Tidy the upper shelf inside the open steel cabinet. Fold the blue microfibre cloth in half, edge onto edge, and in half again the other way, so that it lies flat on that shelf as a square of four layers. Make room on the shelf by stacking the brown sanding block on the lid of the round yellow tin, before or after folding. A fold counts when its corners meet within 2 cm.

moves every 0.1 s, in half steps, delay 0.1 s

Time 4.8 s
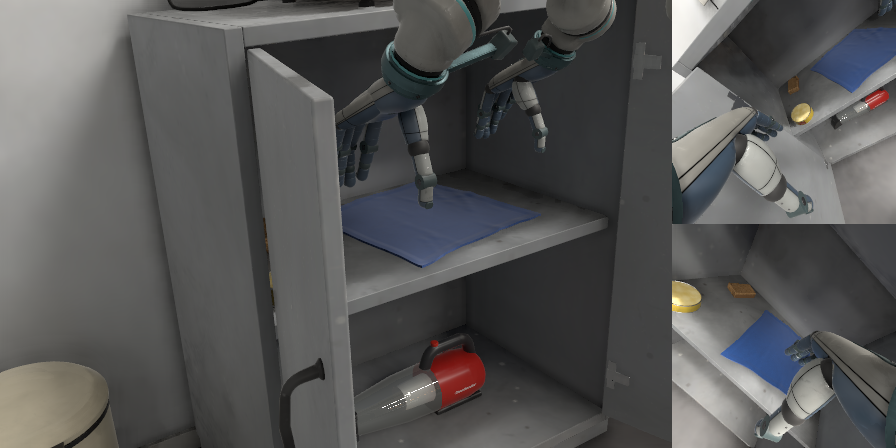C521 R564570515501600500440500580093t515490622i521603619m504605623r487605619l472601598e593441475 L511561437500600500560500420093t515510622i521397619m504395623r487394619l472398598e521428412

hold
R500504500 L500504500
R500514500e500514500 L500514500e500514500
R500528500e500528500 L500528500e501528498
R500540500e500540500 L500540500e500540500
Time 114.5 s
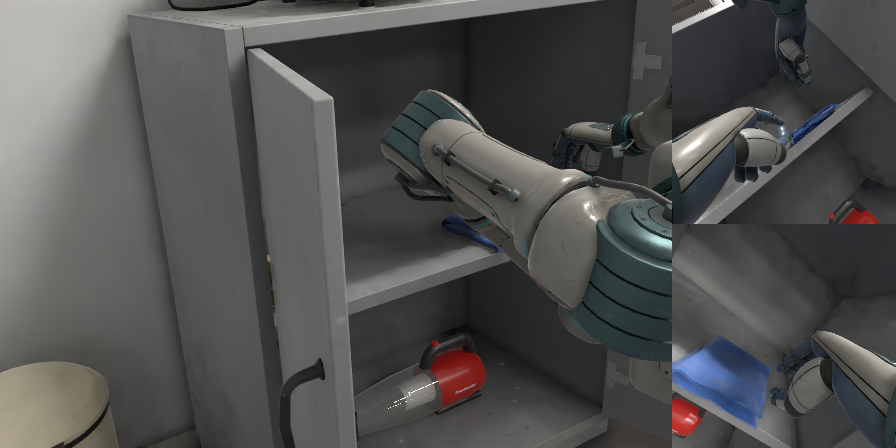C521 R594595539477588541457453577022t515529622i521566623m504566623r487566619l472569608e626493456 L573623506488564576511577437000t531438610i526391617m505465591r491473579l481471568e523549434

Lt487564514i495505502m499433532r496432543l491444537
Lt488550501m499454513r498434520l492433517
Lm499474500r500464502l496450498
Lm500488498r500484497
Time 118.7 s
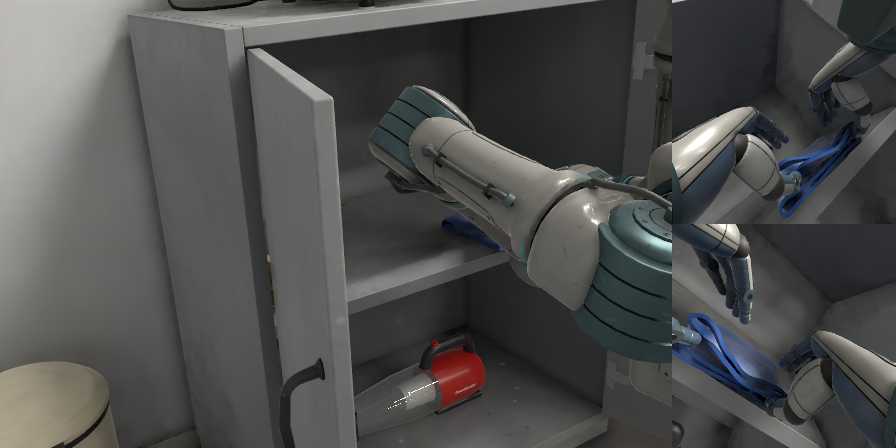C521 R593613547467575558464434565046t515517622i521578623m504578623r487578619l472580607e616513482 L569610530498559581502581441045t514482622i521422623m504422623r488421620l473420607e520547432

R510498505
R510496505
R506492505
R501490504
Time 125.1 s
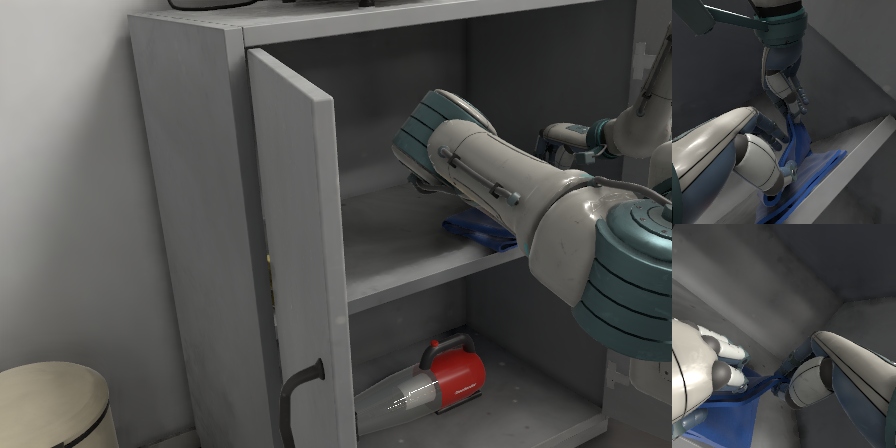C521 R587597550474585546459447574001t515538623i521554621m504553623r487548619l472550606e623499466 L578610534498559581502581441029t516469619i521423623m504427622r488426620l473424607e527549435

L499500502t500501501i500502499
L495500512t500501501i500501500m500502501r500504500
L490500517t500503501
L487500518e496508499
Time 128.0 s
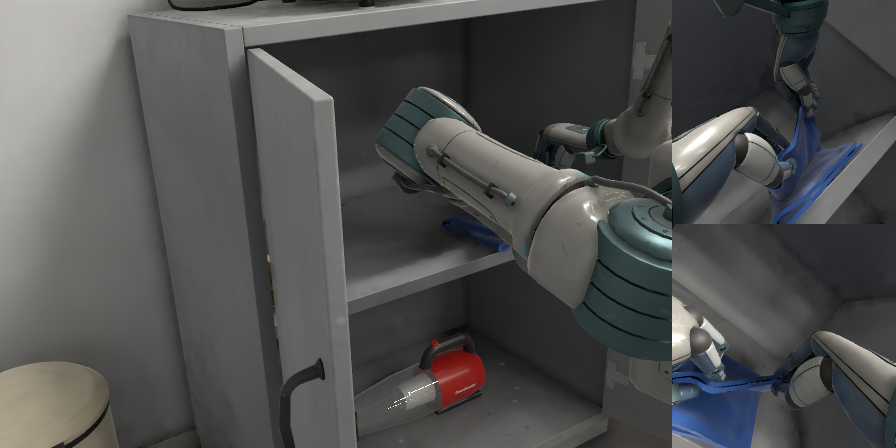C521 R587597550474585546459447574001t515538623i521554621m504553623r487548619l472550606e623498466 L571609534498559581502581441008t515463622i521439622m504442623r488444620l472441608e522548433

L499504496i500501500m500505500r500506500l500505499
L499506496t499495500i500502500m500506500r500505500
Lt499494499m500507499l500500501
Lt499493499i500505499m500508499
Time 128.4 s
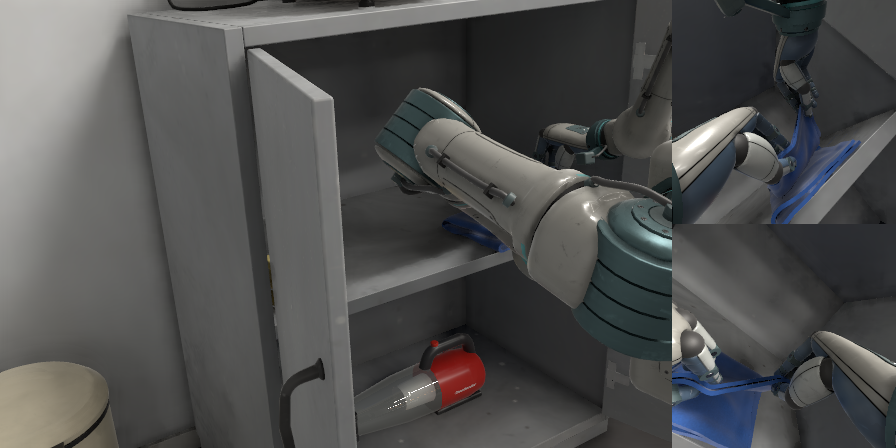C521 R587597550474585546459447574001t515537623i522554621m504553623r487548619l472550606e623499466 L571610533498559581502581441004t516461623i521438623m504446625r488452620l472446607e522548433

L500500500t499496499m500506498l501500500
Lt500497498i500505499m500504498l500505499
Li500505499
Lt500495498i500501500m501505498r500499500l500502500
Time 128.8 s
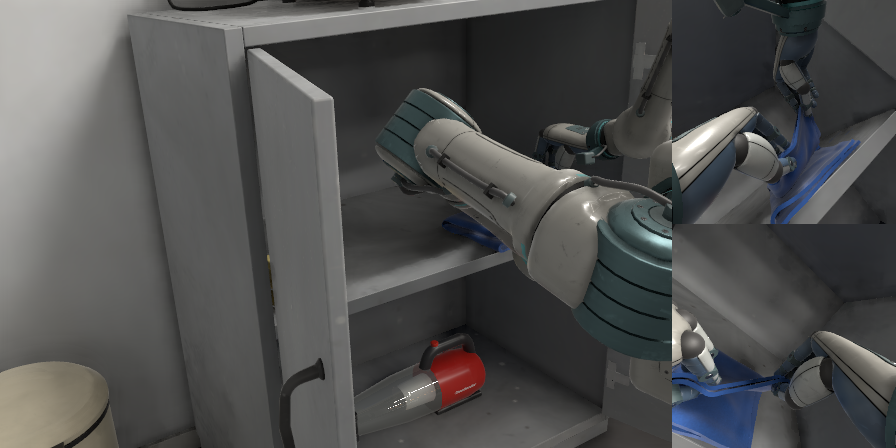C521 R587597550474585546459447574001t515537623i522554621m504553623r487548619l472550606e623499466 L571610533498559581502581441004t516462623i521439622m503447625r488452620l472448607e522548433

Lt500489496i499503499m501506497
R501498502 L498498501t501483494i499507499m501508497
R501494504 L491480507t501480492i499509498m501509496
R502490508 L483462513
R500486508502500501500 L480452516i500508498
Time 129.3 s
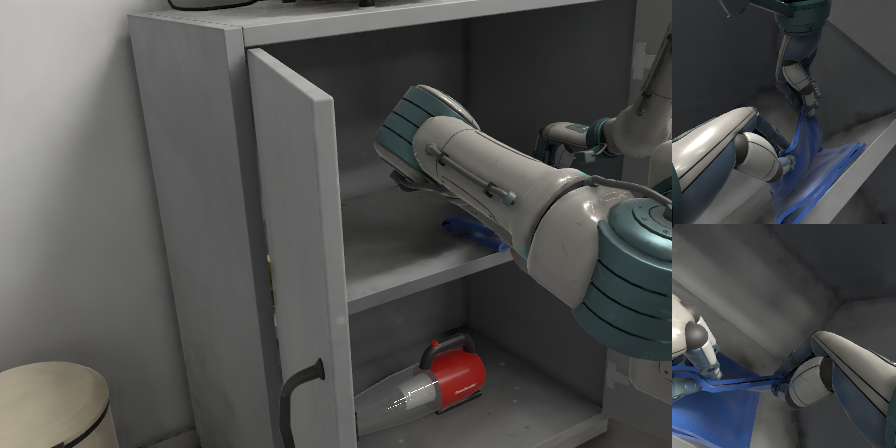C521 R587597551474585546459447574001t515538623i522554621m504553623r487548619l472550606e623498466 L570607534498559581502581441001t516459623i521441622m504447625r488451620l472449606e522547433

R499484511 L478450519e483480484
R496480516502500501500 L478450523
R492476521502500501500 L475450528
R485470529505500503500 L475448534
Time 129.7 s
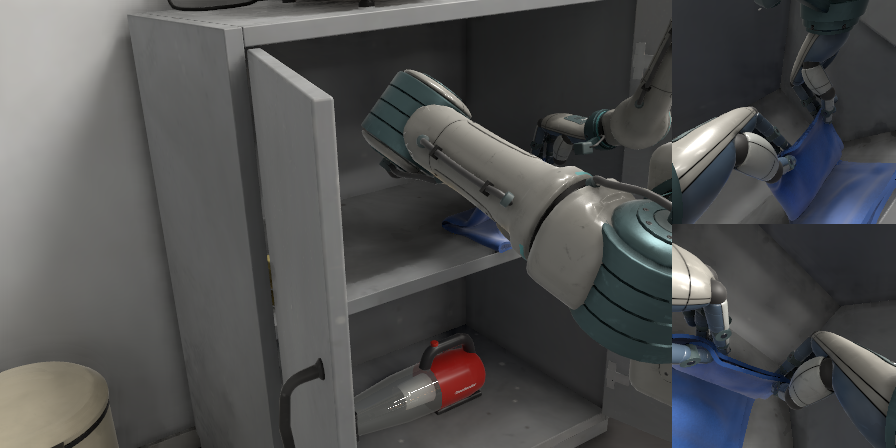C521 R586592554473584548460445573001t515538623i521554621m504553623r487548619l472550606e625498465 L564595540498559581502581441001t516459623i521441622m505446625r488451620l472449606e518541429

R481466535505500503500 L476454538
R479466537505500503500 L472454541
R478466540505500503500 L473458543
R473468545505500503500 L468462547
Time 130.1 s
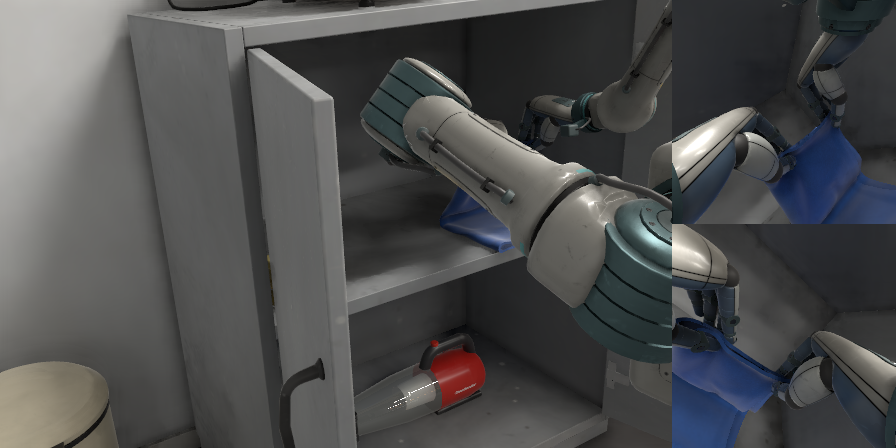C521 R582585561472582550460442571001t515538623i522554621m504553623r487548619l472550606e625498466 L559587547498559581502581441001t516459623i521441622m505446625r488451620l472449606e518539428

R470472548505500503500 L466470549
R469480553505500503500 L465478554
R469488553505500503500 L465488554e508532514
R469496553 L465496552
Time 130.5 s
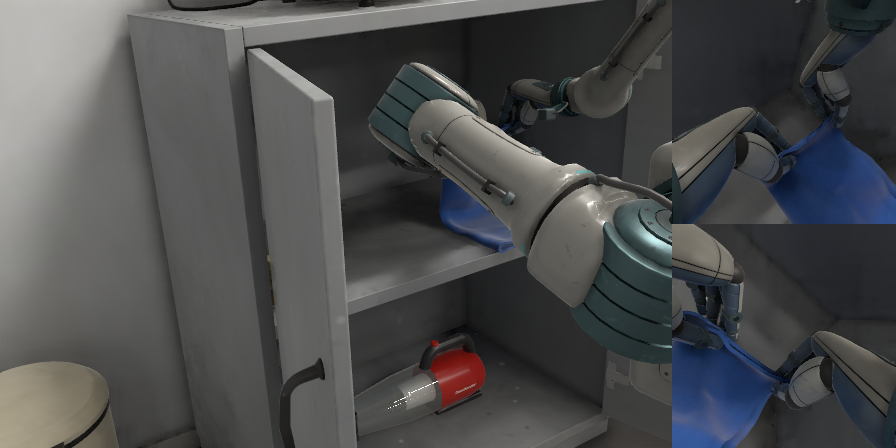C521 R576580572470579553461439569001t516538623i522554621m504553623r487548619l472550606e623501470 L552581558498559581502581441001t516459623i521441622m505446625r488451620l472449606e520541430

R469502551502502501500 L466504549
R473510545502502501500 L472510546
R476516540 L474514541
R479520535 L477518536
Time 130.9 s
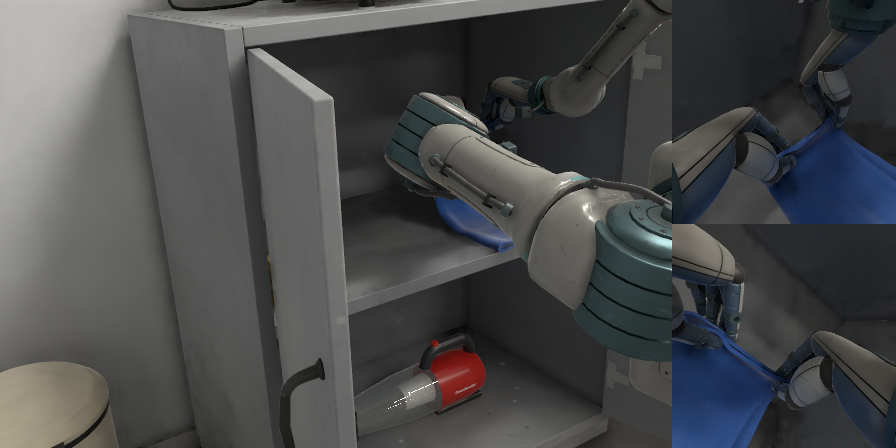C521 R568581583469578554462438569001t516538623i522554621m504553623r487548619l472550606e619508478 L545582570499559581502581441001t516459623i521441622m505446625r488451620l472449606e526551435

R480522533 L478520531
R484522530 L481522528
R486520525 L484522525
R494512514 L489514513
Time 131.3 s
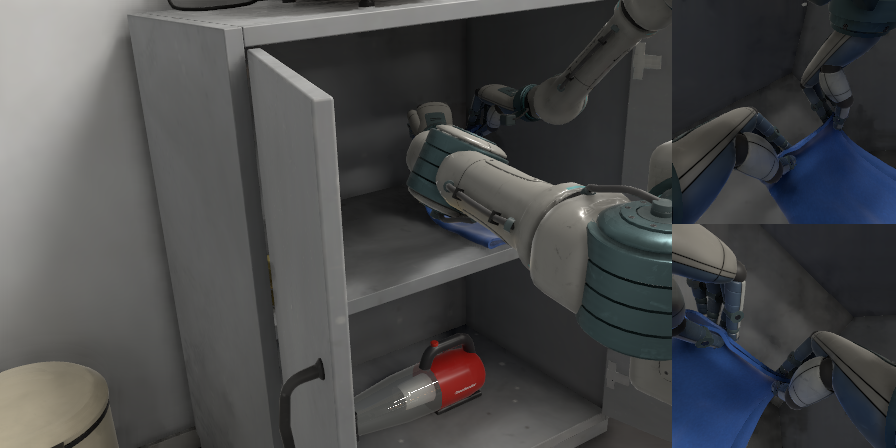C521 R564586590469578554462438569001t516538623i522554621m504553623r487548619l472550606e616514483 L541587576499559581502581441001t516459623i521441622m505446625r488451620l472449606e533561439

hold
hold
hold
hold
hold
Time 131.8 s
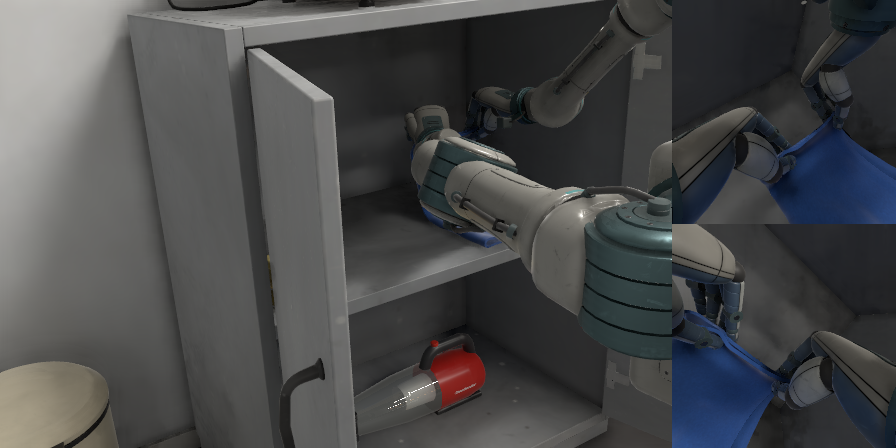C521 R564586590469578554462438569001t516538623i522554621m504553623r487548619l472550606e615515484 L541587576499559581502581441001t516459623i521441622m505446625r488451620l472449606e533562439

R503520497 L499518498
R504540493 L503536495
R510550485 L509544487
R519544472502500499500 L514540475
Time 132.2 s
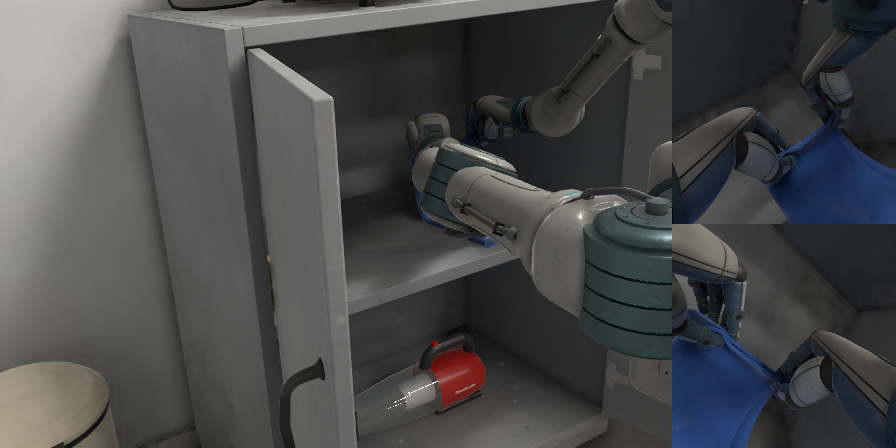C521 R565592589469578554462438568001t516538623i522554621m504553623r487548619l472550606e614517484 L542592575498559581502581441001t516459623i521441622m505446625r488451620l472449606e534564439

R526532459502500501500 L522528460
R531526449502500501500 L529522450e448478478
R533522447 L529520448
R533520449502500501500 L529520450500500500500
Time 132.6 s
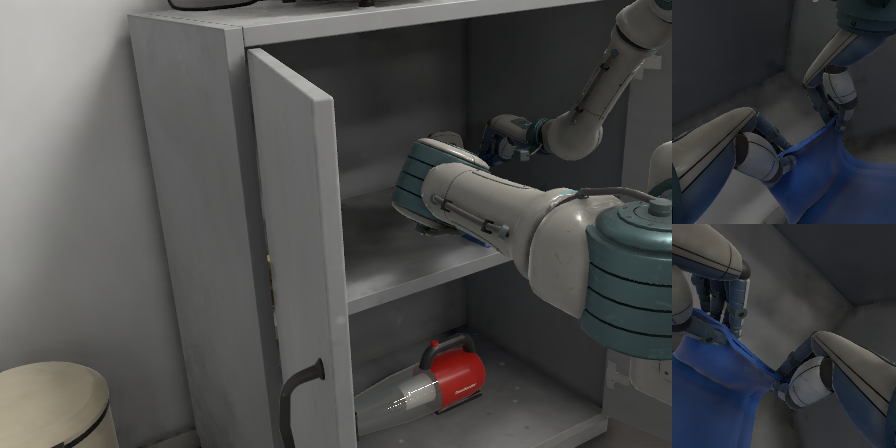C521 R570598580469577556463436567001t516538623i522554621m504553623r487548619l472550606e613516483 L547598567498559581502581441001t516459623i521441622m505446625r488451620l472449606e525562436

R532520451 L529520450
R530520452 L528518452
R527520457502500499500 L525518457
R524518462 L521516463
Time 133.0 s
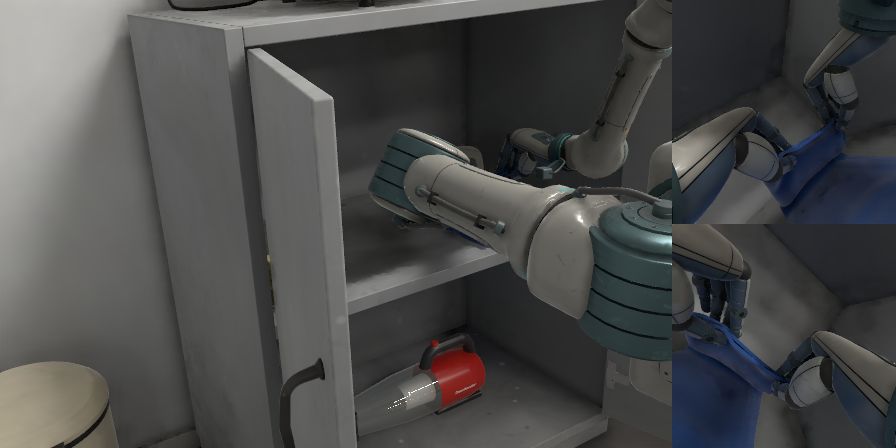C521 R577602569468576557463435567001t516538623i522554621m504553623r487548619l472550606e613513480 L553602556498558581502581442001t516459623i521441622m505446625r488451620l472449606e519558433

R522518467501500502500 L520518467
R520516469 L516514470
R521518471 L516516470
R519516472502500499500 L517516472e490508495
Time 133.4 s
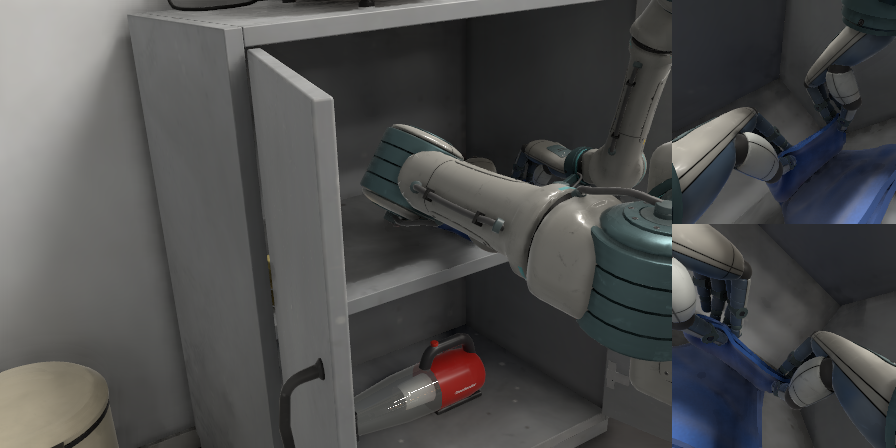C521 R581606562468575557464434566001t516538623i522554621m504553623r487548619l472550606e612512479 L557606549498559581502581441001t516459623i521441622m505446625r488451620l472449606e517556431

R518514474 L515516473e490508495
R516514477 L512514476
R510510485 L506508486
hold
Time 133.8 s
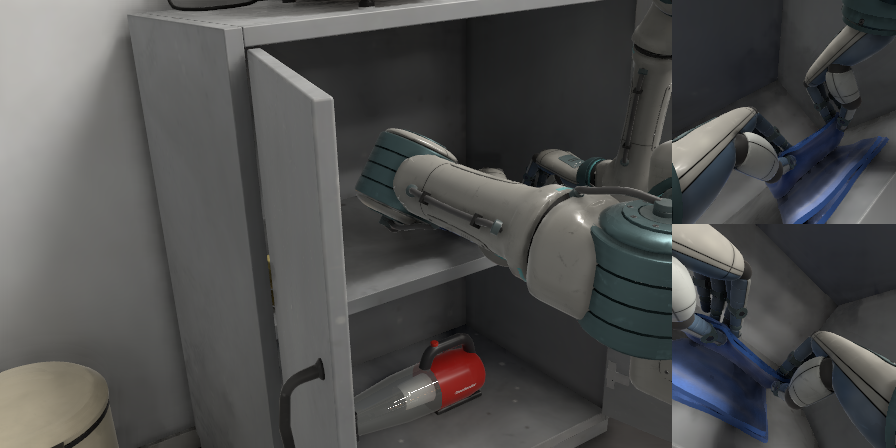C521 R584609557468575558464434565001t516538623i522554621m504553623r487548619l472550606e611513479 L561609544498559581502581441001t516459623i521441622m505446625r488451620l472449606e516557431

hold
R502500501
L500500500
R505500494 L503500495
R507502490 L505500488
R509504487 L504502486
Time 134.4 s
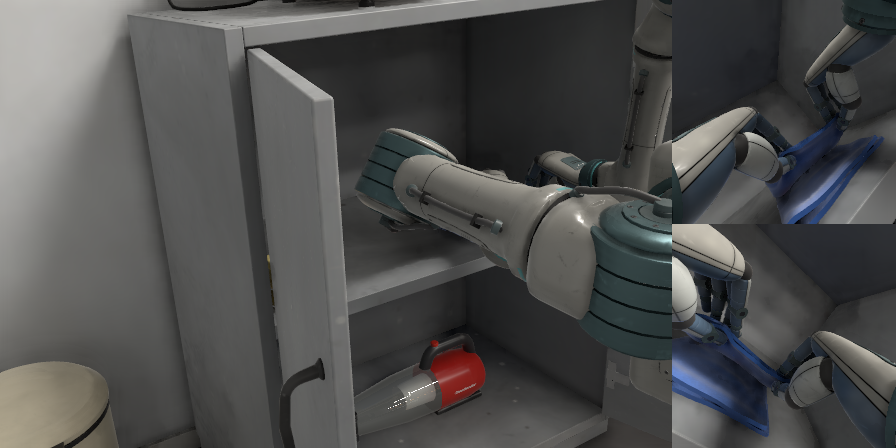C521 R585609556468575558464434565001t516538623i522554621m504553623r487548619l472550606e611513479 L561609543498559581502581441001t516459623i521441622m505446625r488451620l472449606e516557430

R509508487 L505504488
R509510489 L505508490
R508512491 L505510490
R506514492 L504512493
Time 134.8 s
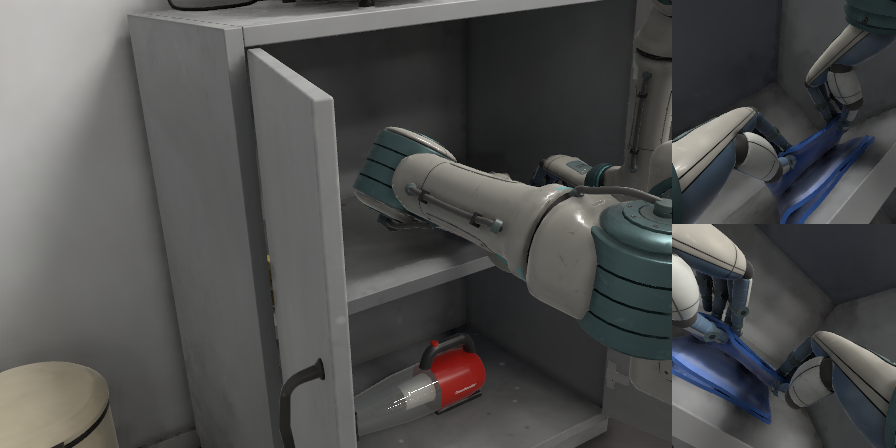C521 R586610553468575558464434565001t516538623i522554621m504553623r487548619l472550606e611513479 L563610541498559581502581441001t516459623i521441622m505446625r488451620l472449606e515557430

R504514493 L502512493
R505512494 L501510496
R505512496 L501508496
L501506498
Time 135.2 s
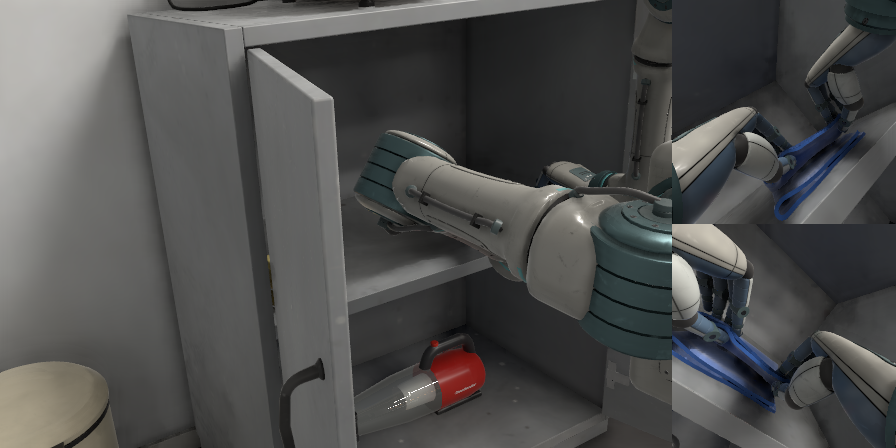C521 R587613551468575558464434565001t516538623i522554621m504553623r487548619l472550606e610515481 L563612539498559581502581441001t516459623i521441622m505446625r488451620l472449606e516558430

hold
hold
hold
Rt501516493i499493497m500497498r500502501l500502501 L498496501t500485494i499505499m499507497r500498500l499498501
R502496499t500503497i499504501m500507500r499510501l498509502 L498494499t499499497i500496500m499495499r499488501l498492501
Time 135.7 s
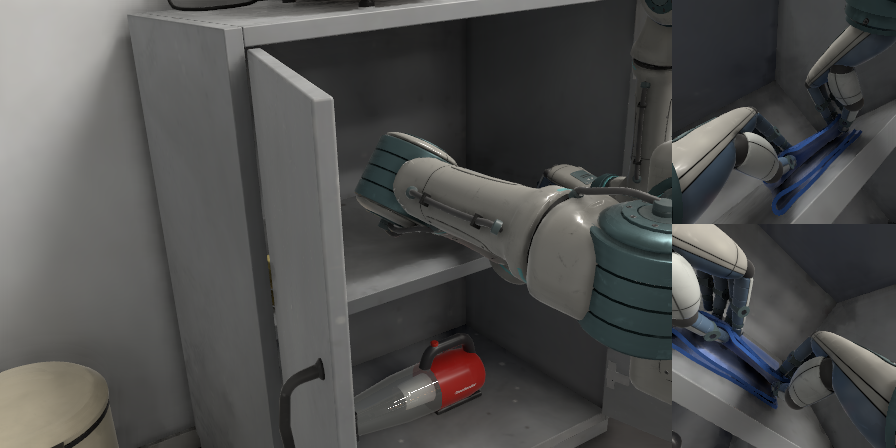C521 R587614551468575558464434565001t516538623i522554621m504553623r487548620l472551606e610515481 L564613539498559581502581441001t516460623i521441622m504446625r488451620l472449607e516558430

R502494499t499488499i500516502m500514500r499522501l500516502 L498492499t499515499i500487501m500486499r499477501l499481502
R502494499t499482500i500518502m500517500r499523499l501522501 L499492498t499520500i500485501m501483499r500479500l500481501
R500496500t499482500i500516500m500513499r501516499 L504492499t499520500i500488500m501487499r501489499l501486500
R499496498t500491500i500508500m500509500r501508499l501511499 L503492497t500510500m500491499r501493499l501491499
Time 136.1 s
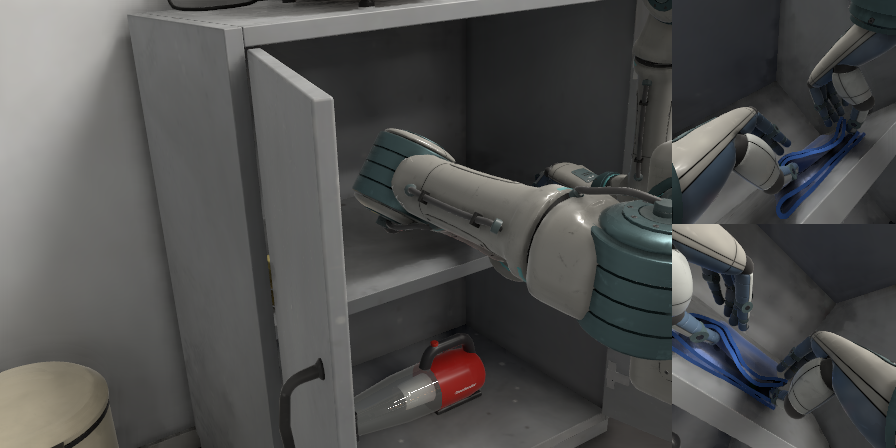C521 R588613551468575558464434566029t515525622i521570623m504568623r486570620l472570608e610515480 L564612538498559581502581441030t515474622i521428624m504432624r487429621l471430608e515557430

R502494493i500503500m500505500 L504494493t500503500i500498499r500496499l501494499
R507494488 L509494487
R508496485r500501500 L512496482
R508496485 L510496483
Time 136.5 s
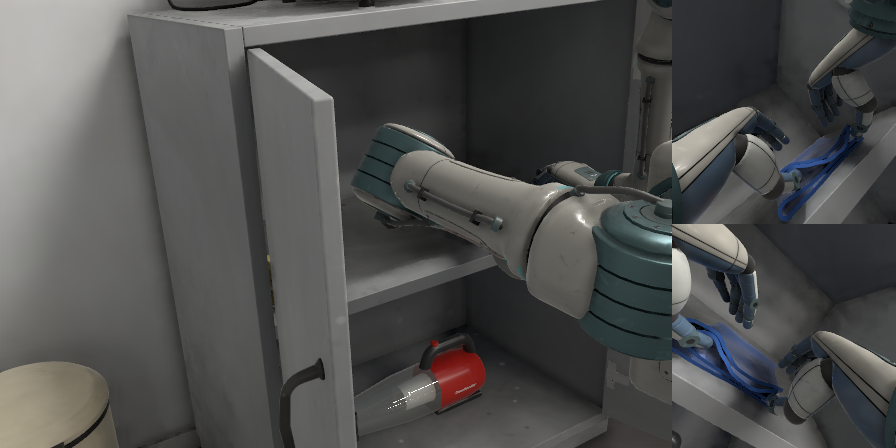C521 R589612549468575558464434565040t515520622i521576623m504575623r487575620l472577607e610513479 L565610536498559581502581441040t515480622i521425623m504425623r487424619l472423607e515555430

R508494485 L510496483
R510494485 L510494483
R512492484498500499500 L510494478
R513488480493500496500 L513494473e492498494
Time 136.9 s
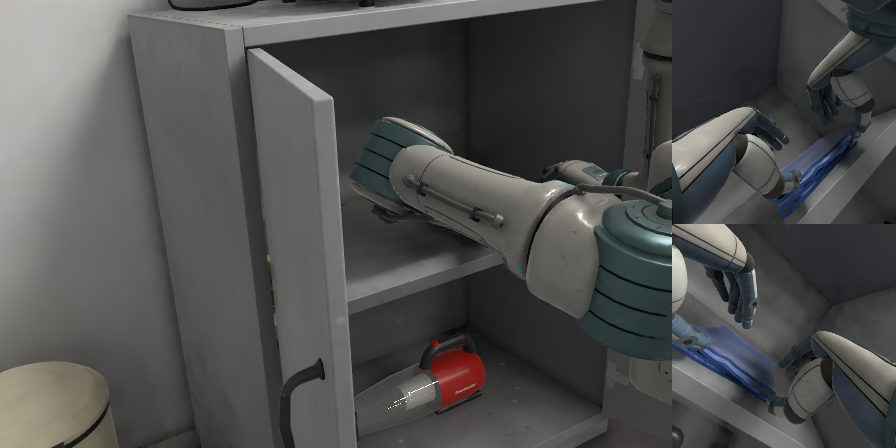C521 R591610545468575558464434566040t515520622i521575623m504575623r487576620l472577607e611511477 L567609532498559581502581441040t515480622i521425623m504425623r487424619l472423607e514553429

R515478479488498493500 L517492466
R517470480485498492500 L519494459500498500500
R516456485483500490500 L521496457500494500500
R511446488480500489500 L520500455500490500500
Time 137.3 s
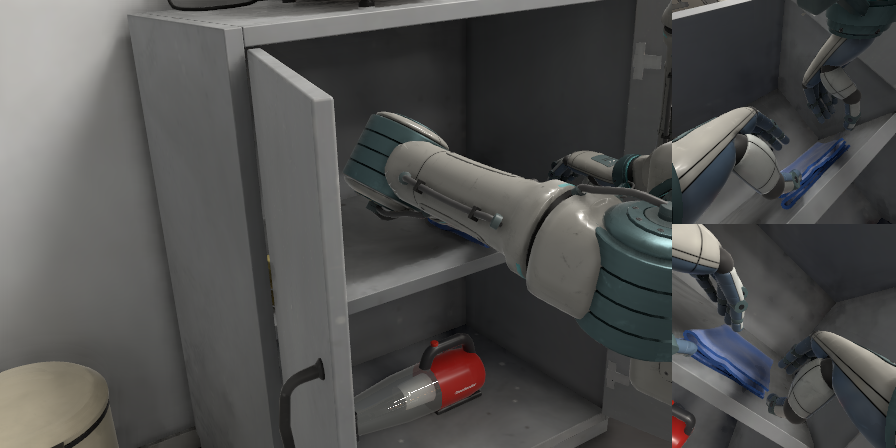C521 R594606541471581551460442571040t515520622i521575623m504575623r487576620l472577607e614505471 L571608525497559581503581441040t515480622i521425623m504425623r487424619l472423607e513552428

R510450493483500490500 L518500462500492500500
R507466496487500491500 L513500473500494500500
R502482499 L507502488
hold
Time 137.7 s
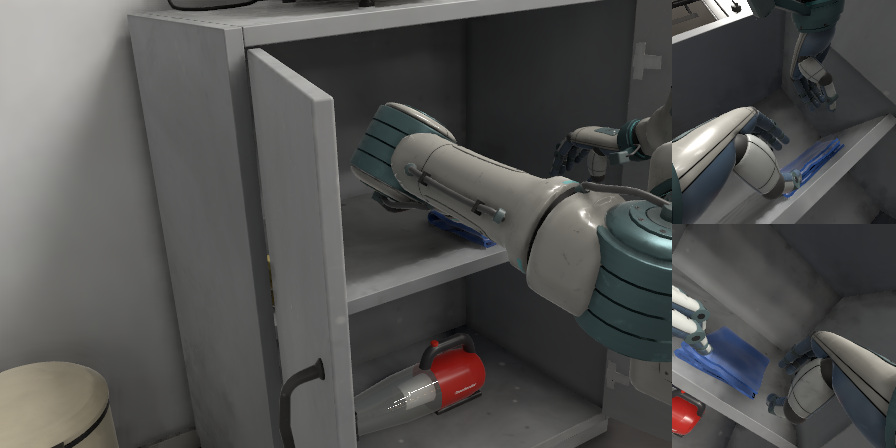C521 R596597540477588541457453577040t515520622i521575623m504575623r487576620l472577607e622495458 L574607517493558581506581442040t515480622i521425623m504425623r487424619l472423607e515550429

hold
R500500500 L500500500
R500498500t500495500i500505500m500506500r500506500l500505499 L501498498t500505500i500495500m500494500r500495500l500495499
R502492499502500501500t500483500i500517499m500518500r500518500l501511497 L504492491498498501500t500517500i500485500m500482500r500483500l501489497
R502488501505500503500t501476501i500527496m500526500r500528500l500521493 L507484481496496499500t500524500i500475497m500474500r500472500l500479493
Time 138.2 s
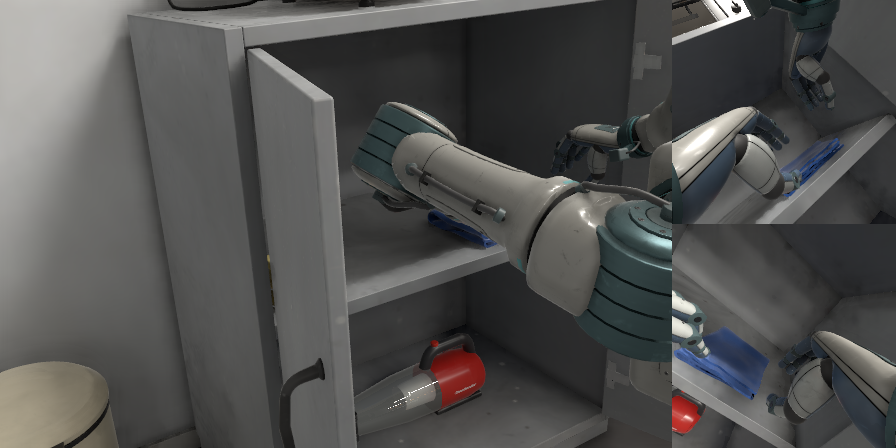C521 R596596540477588541457453577042t515519622i521576623m504576623r487577620l472579607e623494457 L574607517493559581506581442042t515481622i521423623m504424623r487423619l472421607e515550429

R502484501506500505500t500477500m500522500r500520500 L510478476496494499500t500524500i500478496m500477500r500480501
R502484501506500505500t500485500m500513500 L512478476496494499500t500515499m500487499e501484498
R502484501507500504500t500493499r500504499l499505497e493498490 L512478478494496500500r500496499l499495497e499486498
R502484499507500502500e484500488 L510480478494496500500e501484498
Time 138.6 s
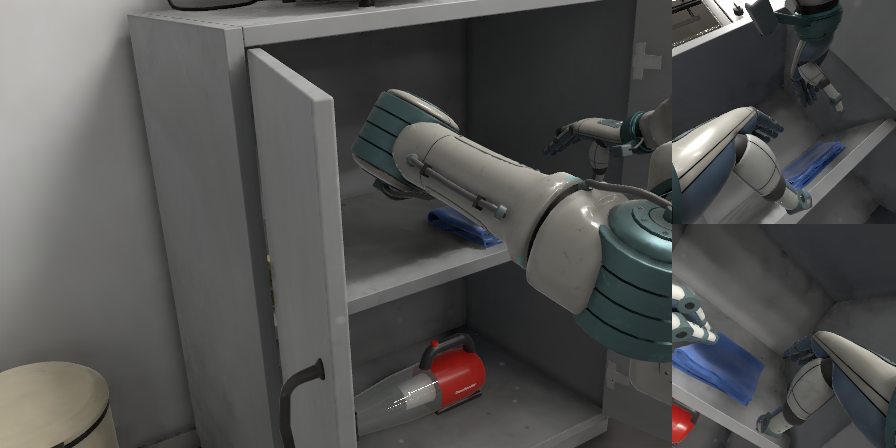C521 R597593540475586544459449575093t515492623i521602619m504603623r487603620l472598600e624494455 L576603512490561579509579440093t515508623i521398619m504396623r487398620l472402600e515546429

R502486499505500503500e482500488 L508482479496496499500e504484499
R502488499505500503500e483502490 L510484483498496501500e504486499
R502494499e488502495 L505490490
L501498498498498501500
